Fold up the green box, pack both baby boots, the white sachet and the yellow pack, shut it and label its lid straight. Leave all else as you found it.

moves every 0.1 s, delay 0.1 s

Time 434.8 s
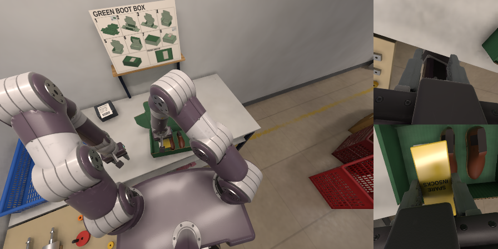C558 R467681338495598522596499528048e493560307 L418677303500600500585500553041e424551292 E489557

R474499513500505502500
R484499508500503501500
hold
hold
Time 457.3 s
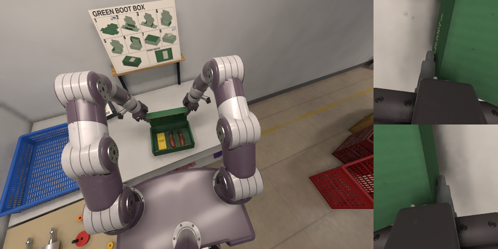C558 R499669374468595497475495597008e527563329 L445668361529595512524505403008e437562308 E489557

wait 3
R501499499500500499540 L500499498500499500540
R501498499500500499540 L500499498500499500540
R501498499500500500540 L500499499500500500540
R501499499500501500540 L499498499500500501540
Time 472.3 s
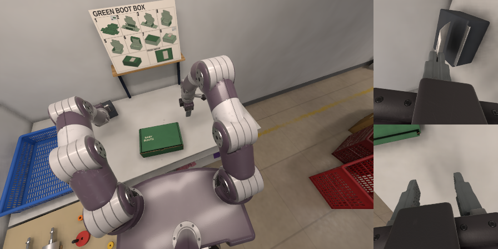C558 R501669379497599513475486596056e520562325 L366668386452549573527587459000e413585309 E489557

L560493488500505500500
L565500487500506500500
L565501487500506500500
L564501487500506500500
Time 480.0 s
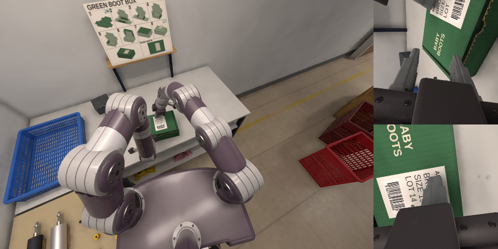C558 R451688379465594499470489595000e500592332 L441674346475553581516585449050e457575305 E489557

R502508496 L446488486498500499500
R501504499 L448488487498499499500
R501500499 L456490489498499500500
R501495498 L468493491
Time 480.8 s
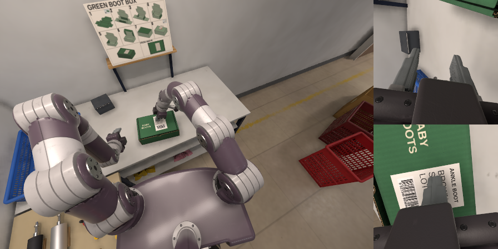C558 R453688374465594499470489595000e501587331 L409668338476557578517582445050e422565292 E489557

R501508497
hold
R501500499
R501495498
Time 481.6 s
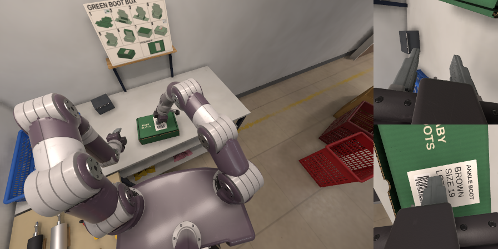C558 R454688368465593499470489595000e501584329 L409668338476557578517582445050e422565292 E489557

R502508497
R501504500
R502500499
R502495498
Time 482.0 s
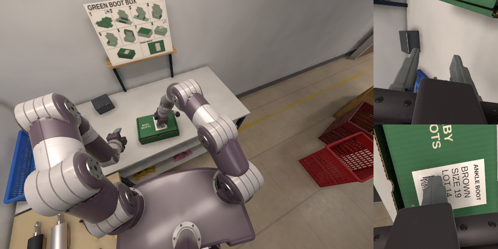C558 R455690367464593499470489595000e501584329 L409668338476557578517582445050e422565293 E489557

R504493491
R506494483
R506501483 L501498498
R503508491
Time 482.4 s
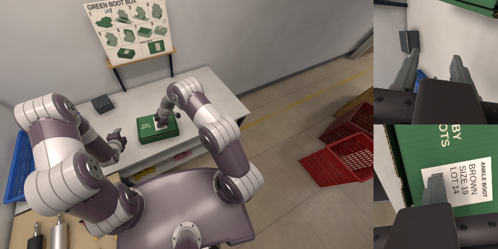C558 R456689362465594499470489595000e501581327 L409668338476557578517582445050e422565292 E489557

R501509497
hold
R501500499
R501495498
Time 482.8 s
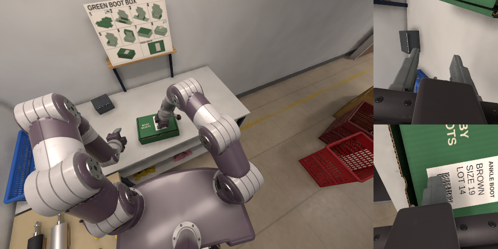C558 R456690362465593499470489595000e501581327 L409668338476557578517582445050e422565293 E489557

R501494498
hold
hold
hold
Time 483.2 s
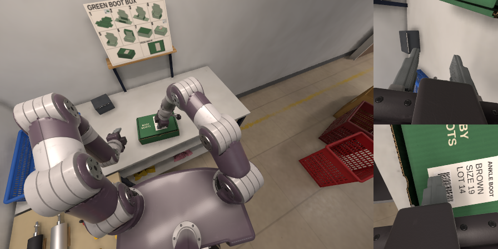C558 R456689361465594499470490595000e501580326 L409667338476557578517582445050e422565292 E489557

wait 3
R502499500 L502499500
hold
hold
R501499499
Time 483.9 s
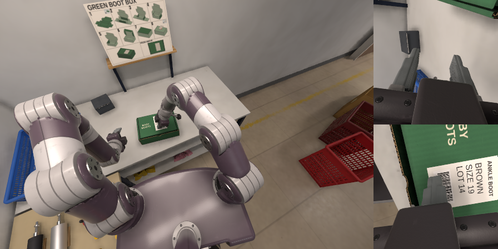C558 R457689361465594499470490595000e501580326 L409668338476557578517582445050e423565292 E489557

hold
R501496499500501500540
R502488499500501500540
R507479500500501500540
R520474502499504499523
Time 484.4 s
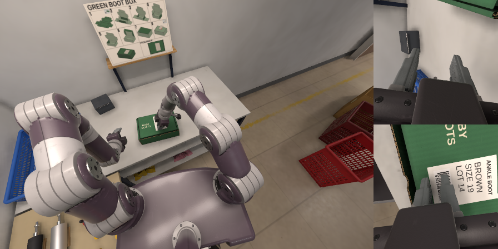C558 R457687361465594499471490595033e502579326 L409668338476557578517582445050e423565292 E489557

R535474503498507498500
R546478505497509497500
R552484506496511496500
R554486506495511496500
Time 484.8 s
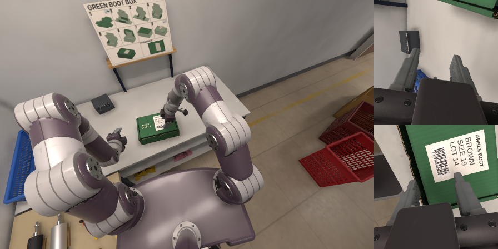C558 R469677363467594501479492598056e510568324 L409668338476557578517582445050e423565292 E489557

R554486505496511496500
R552487505496511496500
R547488504496510496500
R537491503497508496500
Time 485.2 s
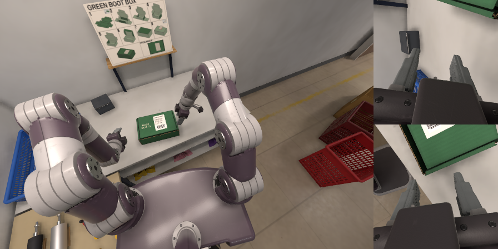C558 R491671366471596500496498600056e522562324 L409668338476557578517582445050e422565292 E489557

R525494502498505497500
R513497500
hold
hold
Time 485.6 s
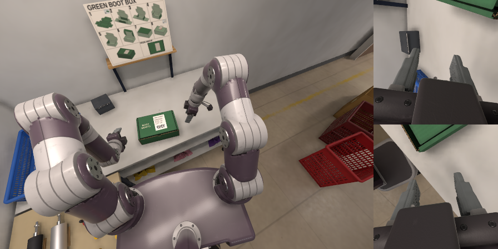C558 R502669367474597499504502600056e528559324 L409667338476557578517582445050e422565292 E489557

hold
hold
hold
hold
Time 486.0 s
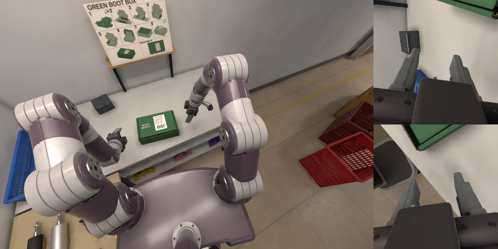C558 R502669367475597499503502600056e528559324 L409667338476557578517582445050e422565292 E489557

hold
hold
hold
hold
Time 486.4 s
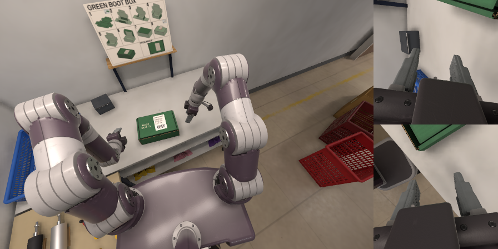C558 R502669367475597499503502600056e528559324 L409667338476557578517582445050e422565292 E489557

hold
hold
hold
hold
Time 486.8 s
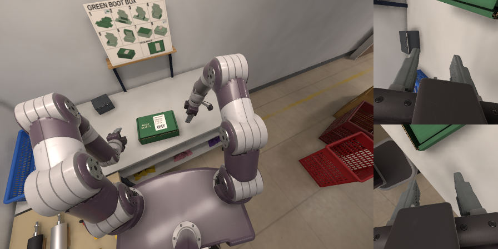C558 R502669367475597499503502600056e528559324 L409667338476557578517582445050e422565292 E489557

done
